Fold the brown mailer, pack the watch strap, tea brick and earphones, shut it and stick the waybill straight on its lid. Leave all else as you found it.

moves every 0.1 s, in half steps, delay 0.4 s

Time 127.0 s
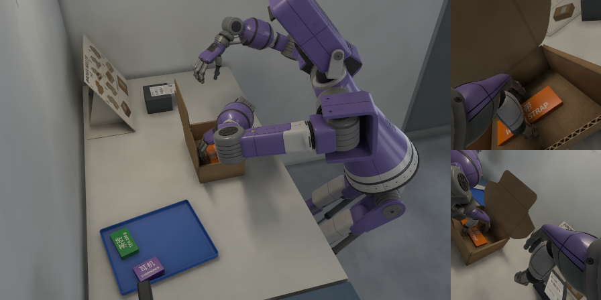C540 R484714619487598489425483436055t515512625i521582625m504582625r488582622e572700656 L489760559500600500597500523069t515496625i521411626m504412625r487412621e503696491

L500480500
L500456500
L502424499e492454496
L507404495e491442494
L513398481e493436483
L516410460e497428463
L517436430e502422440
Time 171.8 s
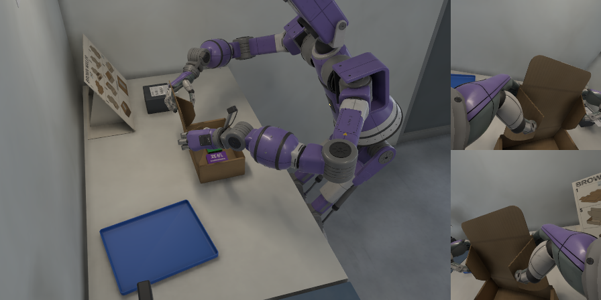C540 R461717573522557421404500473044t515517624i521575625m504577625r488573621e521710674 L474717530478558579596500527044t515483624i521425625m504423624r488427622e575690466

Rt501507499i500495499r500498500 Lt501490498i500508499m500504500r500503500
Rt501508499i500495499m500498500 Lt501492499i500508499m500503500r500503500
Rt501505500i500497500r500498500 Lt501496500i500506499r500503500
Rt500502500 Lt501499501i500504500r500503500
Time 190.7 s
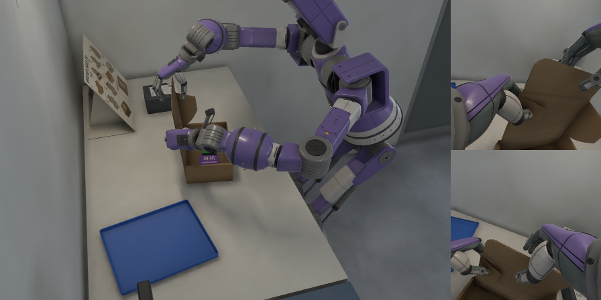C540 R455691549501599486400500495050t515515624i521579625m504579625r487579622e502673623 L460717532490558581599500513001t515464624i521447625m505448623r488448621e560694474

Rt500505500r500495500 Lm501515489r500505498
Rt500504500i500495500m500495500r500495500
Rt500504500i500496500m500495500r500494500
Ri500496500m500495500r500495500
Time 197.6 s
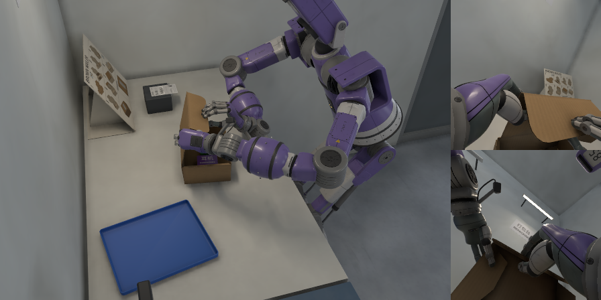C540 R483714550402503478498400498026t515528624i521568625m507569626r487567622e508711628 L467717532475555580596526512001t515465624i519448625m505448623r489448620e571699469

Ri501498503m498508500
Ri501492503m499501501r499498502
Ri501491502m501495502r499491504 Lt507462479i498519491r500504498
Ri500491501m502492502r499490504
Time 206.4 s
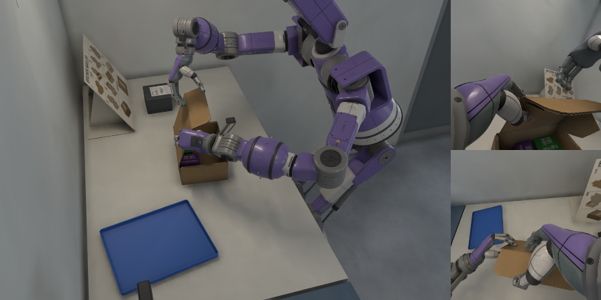C540 R472691550553568450419559496067t515505624i521588625m504588625r487589622e502685629 L467718532475555580596525513001t511465624i523449624m504447624r488446621e571699469

R554494518512496535500t500505500i500495500m500495500r500495500e499480547 Lt509462480i502519490m501510495
R555492520513496537500t500505500i500495500m500495500r500495500e501478543 Lt509459477i502521489m501511494r501506497
R556494517515496536500i500495500m500495500r500495500e502468538
R556498517514496534500t500504500i500495500m500495500r500495500e503462532 Lt507465483i499517492m501509495r500505498
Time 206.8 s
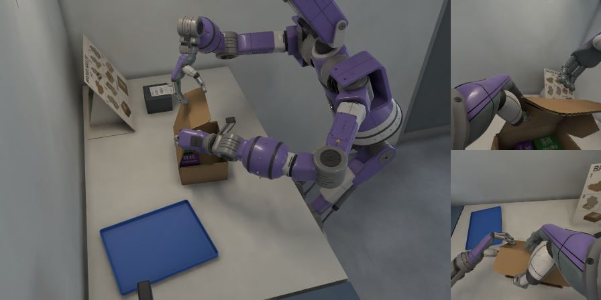C540 R474691551548573452415553497061t515509624i521584625m504584625r487585622e502685630 L467718532475555580596525513002t510465624i517449624m504447624r487446621e571699469

R553506520515496536500t500504500i500495500m500495500r500495500e504456531 Lt507468485i499515493m502508496
R545518520515496536500t500504500i500495500m500495500r500495500e504466531 Lt507465482i499517491m502509495
R533532519514496534500t500504500i500495500m500495500r500495500 Lt508461479i499520489m502511494r501506497
R527540518515496536500t500504500i500495500m500495500r500495500 Lt506467484i496515492m501508495
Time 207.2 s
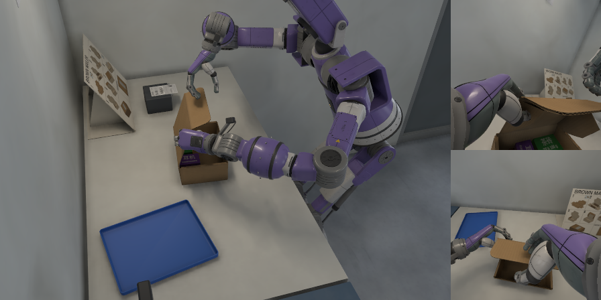C540 R486691556525589462404527499049t515514624i521578625m504578626r487579622e502678641 L467718532475555580596525513001t510465624i520449624m503447624r488447621e571699469

R519546516515496536500t500504500i500495500m500495500r500495500e501490509 Lt505470487i497513494m500507496r501505498
R515548514513496537500t500504500i500495500m500495500r500495500e502484506
R512550514513496537500t500504500i500495500m500495500r500495500e501492497
R512552511515496536500t499504500i500495500m500494500r500495500e499494484 Lt506466484i499516492m500509496r501506497
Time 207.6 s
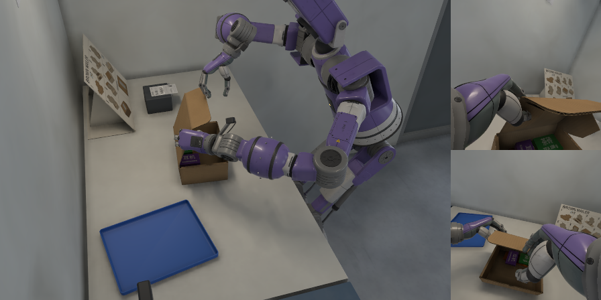C540 R493695560505595470400504499039t515518624i521572625m504572626r487573622e503674645 L467718532475555580596525513001t511465624i522449624m505448624r487447621e571699469

R508554509515498536500t499504500i500495500m500494500r500495500e497484478 Lt508463481i500519490m501510495r501507497
R503552508513498537500t500504500i500495500m500494500r500495500 Lt508459478i499521489m501512494
R496548508513496537500t500505500i500495500m500494500r500495500 Lt506465483i497516492m501509495r501506497
R489552508514496534500t500505500i500495500m500494500r500495500 Lt506468486i498515493
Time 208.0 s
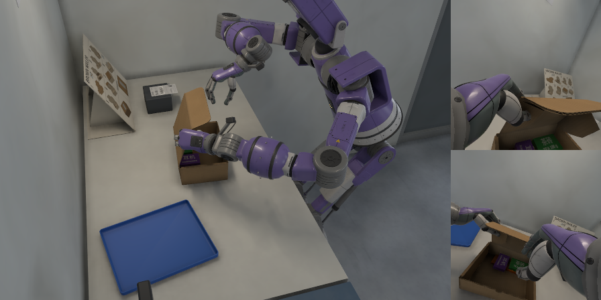C540 R495705563480596480403478495028t516523624i521566625m504566626r487567622e503672645 L467718532475555580596525513002t511465624i519448624m504447624r488447621e571699469

R467562506510498525500t500505500i500495500m500494500r500495500e496522488 Lt505469486i498514493
R449572504506500515500t500505500i500495500m500494500r500495500 Lt504470487i496513494m499508496r501505498
R433578502t500505500i500495500m500495500r500495500 Lt504469486
R427582500t500505500i500494500r500495500 Lt505468485i497514493
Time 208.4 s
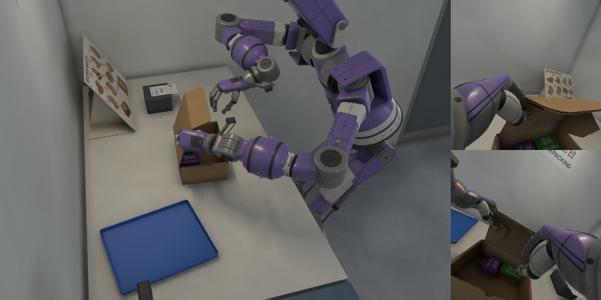C540 R494715565456589488411455490016t515528624i521560625m504558626r487561622e502672640 L467718532475555580596525513001t511465624i523449624m506448624r488447621e571699469

R422582496t500505500r500495500 Lt505470487
R418586494t500505500r500497500
R419588493t500505500
R428582494t500505500e504540492
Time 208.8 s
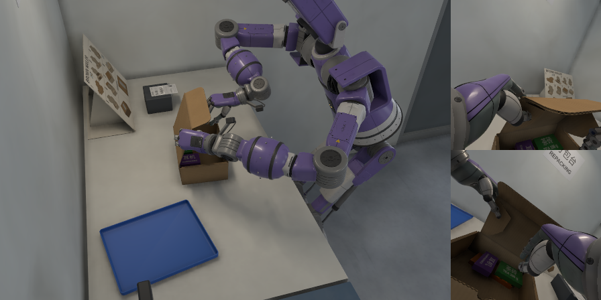C540 R483730566448585492416447487004t515534624i521554626m504552626r487555622e502678639 L467718532475555580596525513002t512465624i524449624m504448624r488447621e571699469

R455552495t500503499i500498499m500499499
R482520498t501507497i500495498m500498498
Rt501510496i499493497m500497498
R498498501500500500500t501514495i499491497m500496499
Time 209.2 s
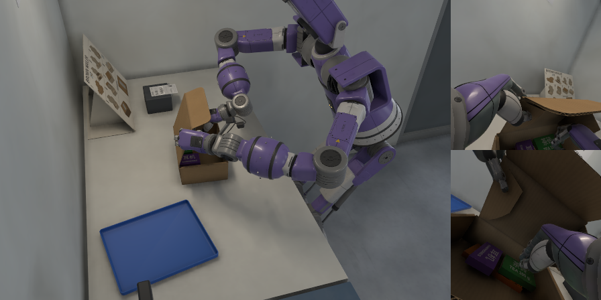C540 R465749565448585492416447487000t515539625i521551626m504551626r487551622e503690640 L467718532475555580596525513002t512466624i525450624m504448624r489447621e571699469

Rm500497499
R500500500
R500506500i499491496
R500510500 Li494514493r500505497
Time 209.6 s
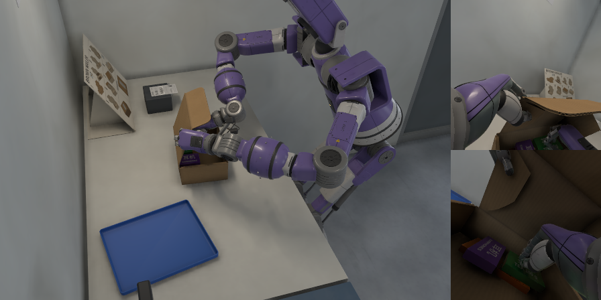C540 R463752564448585492416447487000t515541624i521550625m504549624r487551622e503691640 L467718532475555580596525513002t512466624i525450624m504448624r489447621e571699469

R500508493
R504502485 Lt505469486i494515492
R505502479 Lt506466484i492516491
R505498479 Lt506467486i494515492
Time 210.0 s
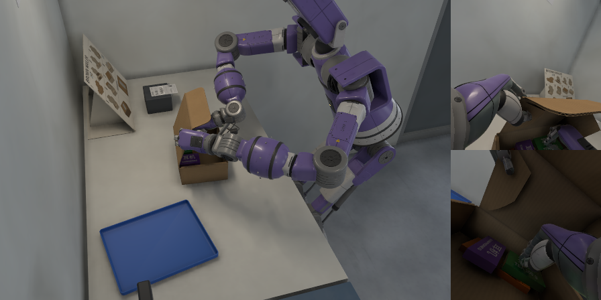C540 R463753564448585492416447487000t514543624i521550626m504549625r487551622e503692639 L467718532475555580596525513001t512466624i526450624m504448624r488447621e571699469

R504486488 Lt507469487i498513494
R504474495e496480498
R503478501 Lt508465484i500515493m501509495r501506497
Lt509462481m501510494
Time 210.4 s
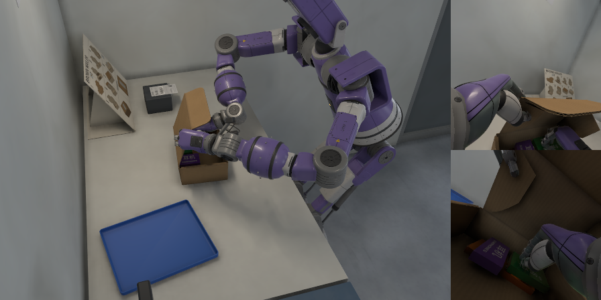C540 R463753561448585492416447487000t514543623i521551626m504549625r487551622e503692637 L467718532475555580596525513002t511465624i521449624m504448624r488447620e571699469

Lt509459477i502518491m501512493r501507497
Li499521489r501506497
R497502499 Li498521488
R492512503
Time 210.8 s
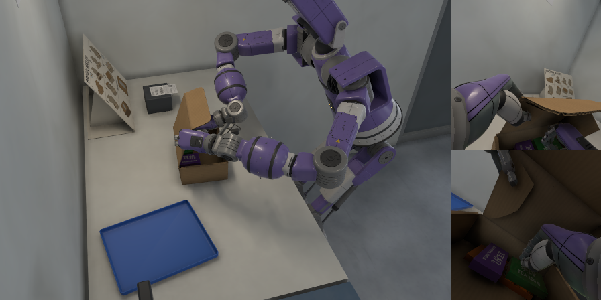C540 R464749561448585492416447487000t514543623i521551626m504549625r487551622e502690636 L467718532475555580596525513002t511465624i519449624m505448624r488447620e571699469

R489524505 Lt505465483i499517491m496510494r500505498
R490526507 Lt504470487i499513494m496508495r500504498
R493518505
Lt506467484i499516492m500510495r501506497
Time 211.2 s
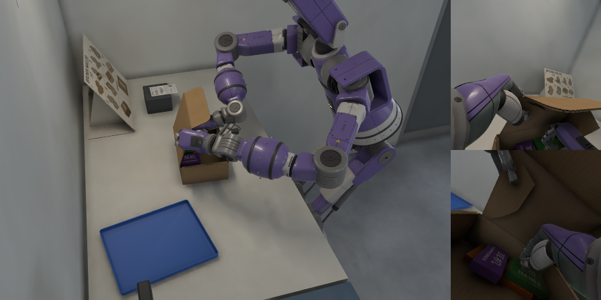C540 R464749560448585492416447487000t514543623i521551626m504549625r487551622e502690636 L467718532475555580596525513001t513465624i521449624m509448624r489447620e571699469

Lt506467485m501509495r501505497
Lt505470487i498514493
Li497514493r500504498
Li496515493r500503498
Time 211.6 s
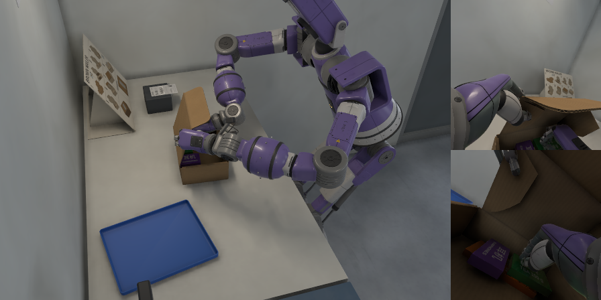C540 R462753561448585492416447487000t514544623i521552626m504549625r487551622e503693637 L467718532475555580596525513002t512465624i522449625m503448624r488447620e571699469

R500506500 Li495515492
R503506493 Lt506466484m501510495r501505498
R504506485t502510496 Lr501504498
R504506478 Lt505470487i499514494m501509496
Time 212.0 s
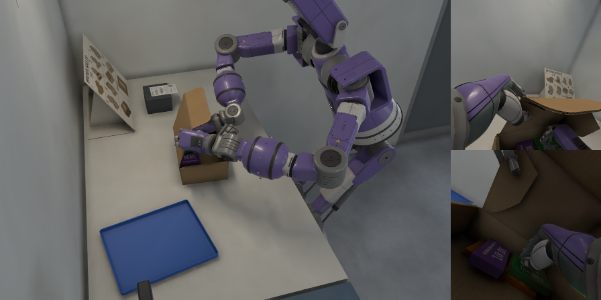C540 R462753561448585492416447487000t514544623i521552626m504549625r487551622e503693637 L467718532475555580596525513002t512465624i522449624m504448624r488447620e571699469

R504504478e500500476 Li498514493m501509495
R503504483 Li497515493r500503499
hold
Li501513494
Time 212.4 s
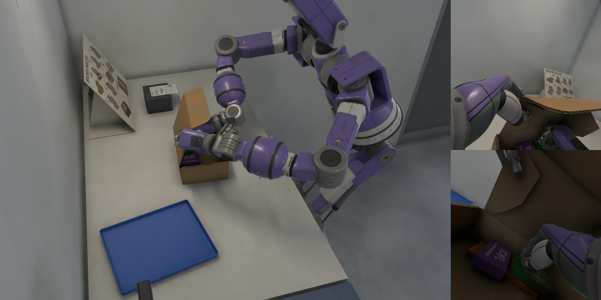C540 R462753560447585492416447487000t514545623i521552626m504550625r487551622e503693636 L467718532475555580596525513001t511465624i522449624m504448624r489447620e571699469

Lt506468485
Lt506470487
hold
Rt503512495i499489496m501496498 Lt504474490i500512495m500508496
R503494501t505524488i499482492m501492496 L503504505t501489497i500505498m500503498r500501499
R508482502t507536477i498474486m501488493 L508508509t500501500i499500500m500499500r500499500
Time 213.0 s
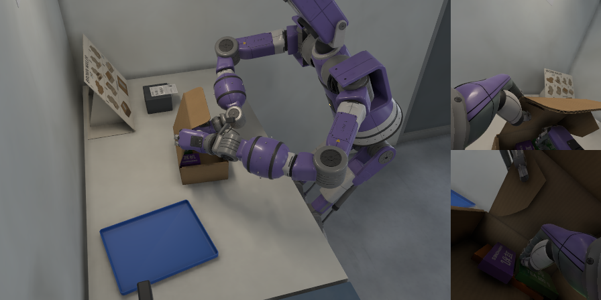C540 R463753557447585492416447487000t514545623i521552626m504550625r487551622e503693632 L467718532475555580596525513002t512465624i520448625m505448624r489447620e571699469

R526456506i498474486 L513510498i499498500
R548434510e494462516 L512508482t500501499i500497500m500498500r500498500
R567420512e495456513 L515506465t500501499i500497500m500498500r500498500
R574418512e496456508 L515502455t500502499i500495500m500495500r500496500
R578420511e497462502 L514500444t502506499i500488500m500488500r500493500
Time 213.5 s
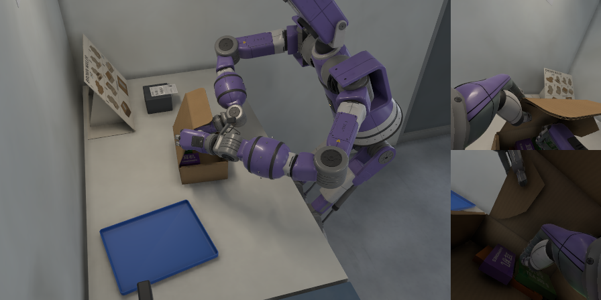C540 R465750557448585492416447487000t514547622i521551626m504549625r487551622e503691634 L468719533475555580596525513005t511468625i520448625m505447624r489446620e572699469

R578424511e498468494 L509498435t504511500i501484501m499485500r500485500
R579422508e498470487 L510498423t505518500i501481501m499481501r500481500
R573420507e500464478 L514500415t502512501i501486501r499486501
R561414504499498488500e502446492 L508504431490508500500t500505500r499492501
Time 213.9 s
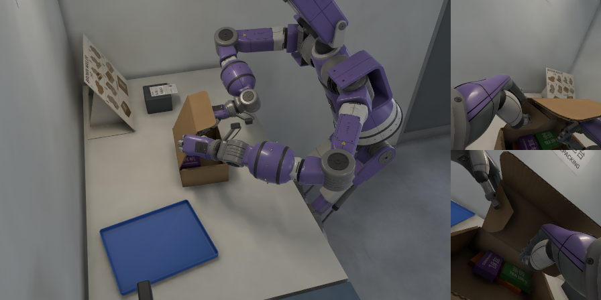C540 R477735560448585491416447487000t514548622i522550625m504549625r487551622e502685635 L471719526475555580596525513014t511472624i520444625m505442624r489441621e576700468

R539410497499496474500e507414510 L493508466478516500500t499499500i500497500
R518406490498496465500e513398522 L483510493470520502500t500498500e477498509
R502404482498496462500e517418527 L482512498470520502500e459488511
R494402477498494462500e515444526 L485508496467520501500e459484511
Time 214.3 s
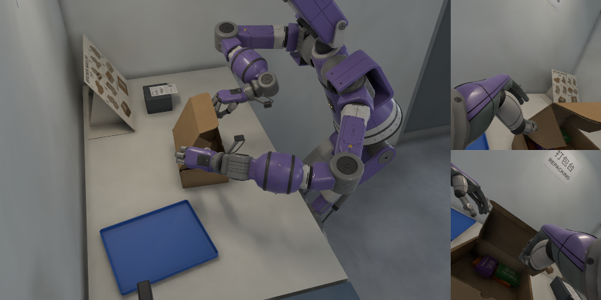C540 R494717561450586491415449487000t514548622i522550625m504549625r487551622e502675633 L473720509476557579596525511050t515487624i521422626m504422625r488422622e581702466

R491404477498494462500e513460518 L485504496470520502500e460482513
R494436485498496472500 L490506500478514500500
R497470492 L494500499
hold
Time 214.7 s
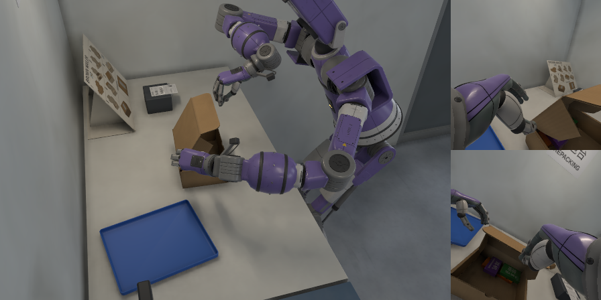C540 R497700559470595488406469485000t514548622i522550625m504549625r487551622e504661637 L471722507485570570596527494049t515486624i521422626m504421625r488421622e576701468

hold
hold
hold
hold
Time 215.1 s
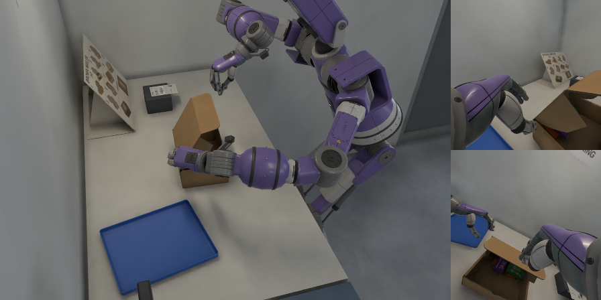C540 R496690556485598487403483483000t514548622i522550625m504549625r487551622e506656639 L469723506490578562595526482049t515485624i521422626m504421625r488421622e570699470

R498502501
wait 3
R485504493501500487500t506530481i497478488m501491494r500502500 L493502497487508502500t500504500i500495500m500496500r500495500
R469510487499500474500t503509495i499497497m500507500r499514502 L487504495474516501500t500510500i500490500m500490500r500490500
R460514484499500467500t501476503i501524502m499530503r500526502 L481506494468520500500t500515500i500485500m500485500r500485500
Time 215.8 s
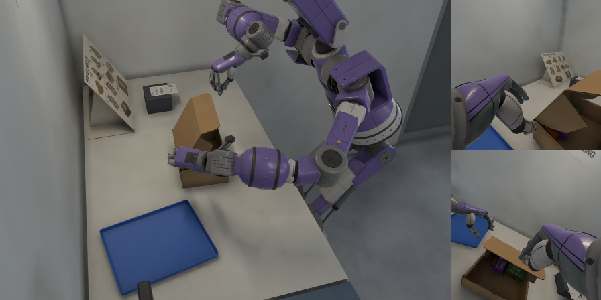C540 R496690556485598487403483483000t514548622i522550625m504549625r487551622e505656639 L469723506490578562595526483049t515485624i521422626m504421625r488421622e570699470

R460514484500500466500t500461504i501532501m499532502r500534499 L483506493468520500500t500517500i500483500m500483500r500484500
R463514482500500466500t500459504i501530500m499529500 L484504494468522503500t500517499i500483499m500482500r500484500
R466512482500500468500t500475500i498519498m499515498 L484502494468520503500t500512498i500488498m500487500
R466514482500500468500 L481504494467520501500r500492499
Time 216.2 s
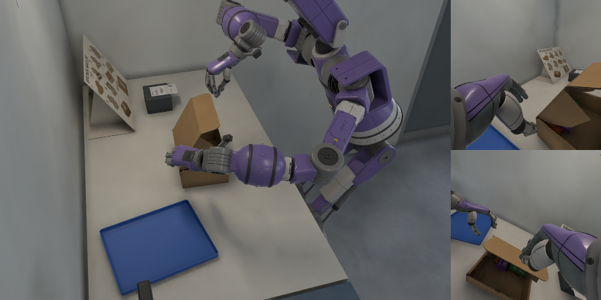C540 R492691554496599487402494483000t515548621i522553626m506553625r487559623e505658639 L468724505493585553593524473061t515491625i521415626m504415625r488414622e567698471

R467518484502500467500 L481504494467520501500t500503499
R466524487500500466500i500501500 L481502496468520503500
R468530488500500468500 L481502496468520503500
R469540490500500478500 L482502498468520500500
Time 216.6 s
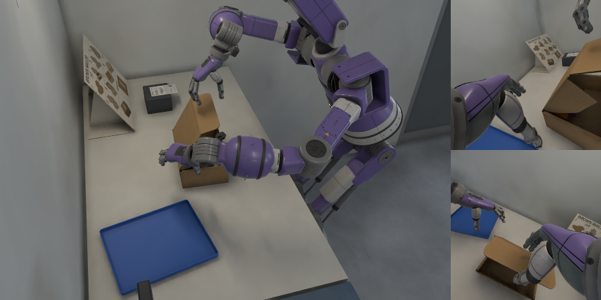C540 R485694550523596487404521483065t515507625i521587625m504587625r487588621e503663634 L464725503499595531587516453096t515511623i521395624m504394626r487395622e557693476

R470548492501500487500e499518484 L484502499468520500500
R482534495e499510491 L490500500481512501500
R493512497
R500500500498502501500
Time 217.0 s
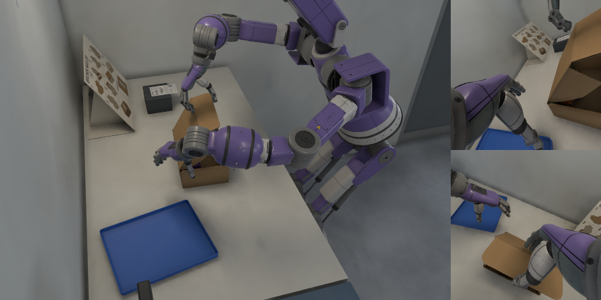C540 R479700548544589488411541483067t515506624i521588625m504588625r487588621e502668628 L460726501501600509579505438096t515513623i521394624m504394625r487393621e550689481

hold
hold
hold
hold
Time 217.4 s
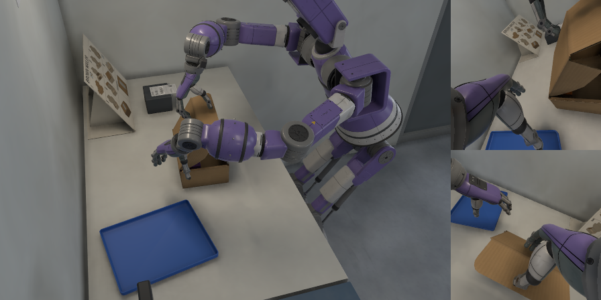C540 R477704547546588488412543483067t515506624i521588625m504588625r487588621e502669627 L459726501500600500575500434096t515513623i521394624m504394625r487393621e547687483

R502500499
R502498499
hold
hold
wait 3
